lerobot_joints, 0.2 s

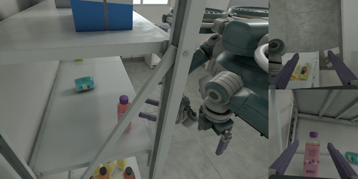R joints 53 6 -103 85 -58 -101 -77, 441 -13 1304, 91 -10 39, -11 -99 0, 80. L joints 90 47 -78 112 -69 103 -109, 256 151 1273, -26 -8 -96, -4 100 -7, 80. Torso joints 821. Camera 576 387 1677, -21 -79 -58, -97 24 3
{"right_j1.pos": 53.2, "right_j2.pos": 5.9, "right_j3.pos": -102.7, "right_j4.pos": 85.5, "right_j5.pos": -58.0, "right_j6.pos": -101.1, "right_j7.pos": -76.7, "right_grip.pos": 100, "left_j1.pos": 90.2, "left_j2.pos": 46.8, "left_j3.pos": -77.9, "left_j4.pos": 111.9, "left_j5.pos": -69.1, "left_j6.pos": 102.7, "left_j7.pos": -109.2, "left_grip.pos": 100, "t1.pos": 820.6}

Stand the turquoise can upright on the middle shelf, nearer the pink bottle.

{"right_j1.pos": 54.5, "right_j2.pos": 9.2, "right_j3.pos": -102.6, "right_j4.pos": 89.8, "right_j5.pos": -57.7, "right_j6.pos": -100.5, "right_j7.pos": -77.6, "right_grip.pos": 100, "left_j1.pos": 90.2, "left_j2.pos": 46.8, "left_j3.pos": -77.9, "left_j4.pos": 111.9, "left_j5.pos": -69.1, "left_j6.pos": 102.7, "left_j7.pos": -109.2, "left_grip.pos": 100, "t1.pos": 820.6}
